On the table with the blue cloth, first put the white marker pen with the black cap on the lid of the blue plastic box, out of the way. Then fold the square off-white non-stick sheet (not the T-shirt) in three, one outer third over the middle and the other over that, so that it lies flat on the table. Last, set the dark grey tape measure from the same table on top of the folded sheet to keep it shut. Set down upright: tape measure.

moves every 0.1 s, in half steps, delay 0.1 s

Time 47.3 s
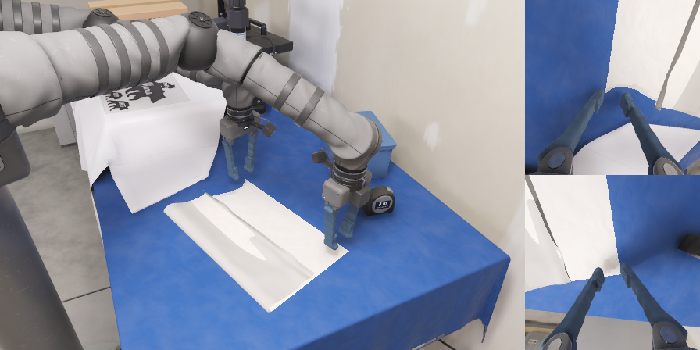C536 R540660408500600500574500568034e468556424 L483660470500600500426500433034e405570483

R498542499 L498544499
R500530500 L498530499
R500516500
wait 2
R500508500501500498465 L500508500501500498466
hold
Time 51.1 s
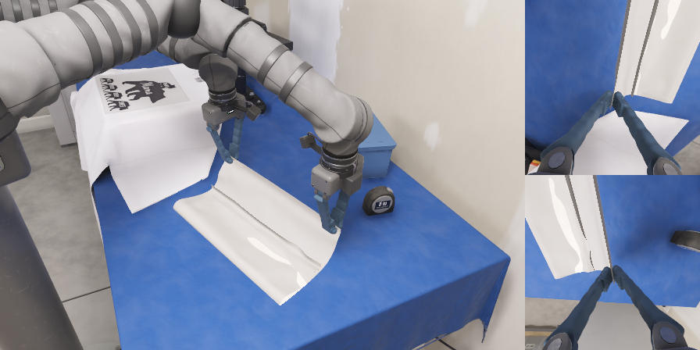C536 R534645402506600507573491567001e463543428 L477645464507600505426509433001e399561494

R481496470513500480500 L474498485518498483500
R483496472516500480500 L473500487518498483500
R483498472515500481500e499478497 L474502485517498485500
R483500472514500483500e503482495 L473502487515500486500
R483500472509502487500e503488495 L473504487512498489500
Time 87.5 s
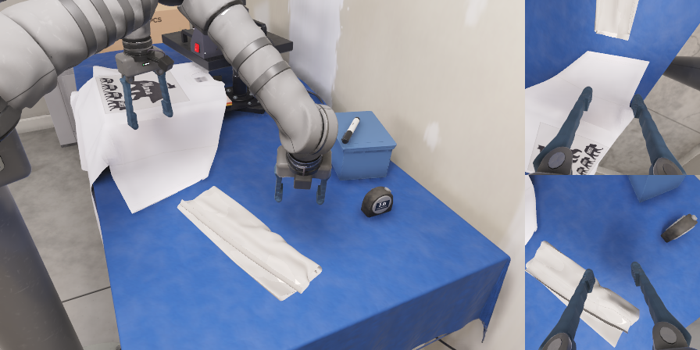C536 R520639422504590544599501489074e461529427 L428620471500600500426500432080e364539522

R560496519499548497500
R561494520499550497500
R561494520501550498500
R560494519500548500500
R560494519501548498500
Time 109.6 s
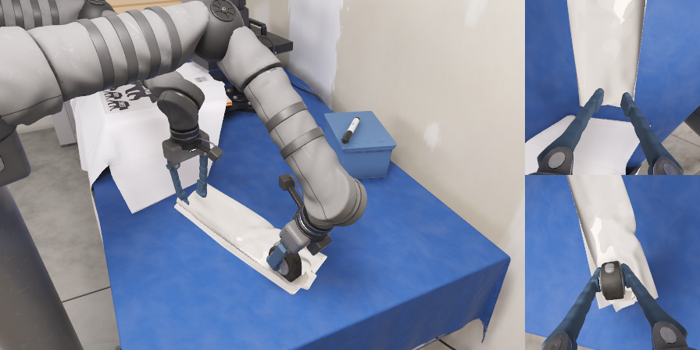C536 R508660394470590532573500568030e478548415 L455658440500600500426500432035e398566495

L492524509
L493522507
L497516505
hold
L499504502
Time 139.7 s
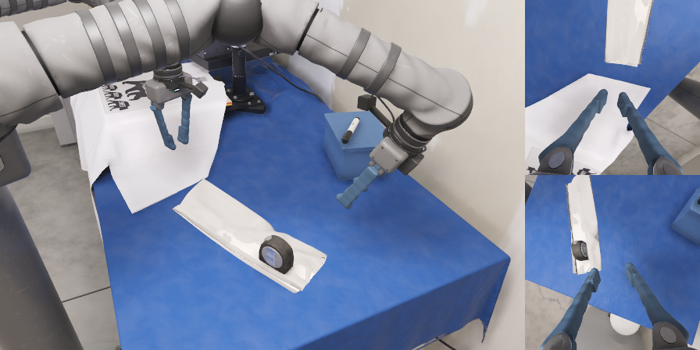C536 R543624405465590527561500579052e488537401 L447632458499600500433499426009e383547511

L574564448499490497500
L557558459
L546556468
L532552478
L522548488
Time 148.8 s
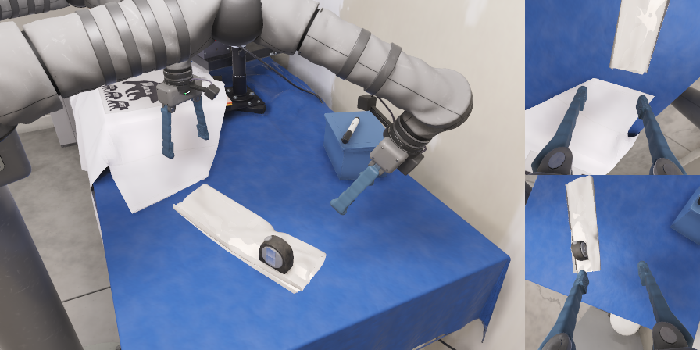C536 R543624405465590527561500579099e488537401 L451633461500600500437500422099e385550510

done
